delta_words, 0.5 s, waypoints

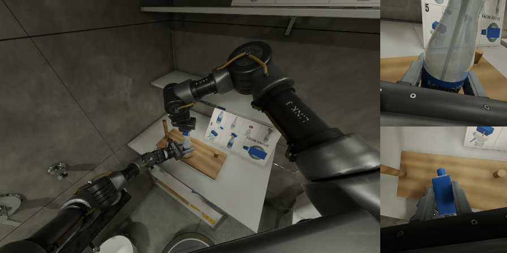R -18 487 490, 11 88 46, 97 0 -23, 29. L -2 649 495, 85 17 49, 50 0 -87, 56. Base. Head -11 44. Camera 1589, 0 69 72, 100 0 0

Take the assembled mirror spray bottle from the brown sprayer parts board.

R down 21 tipaway 0 close 27 L right 0 tipaway 0 close 9 B500500500 E501500
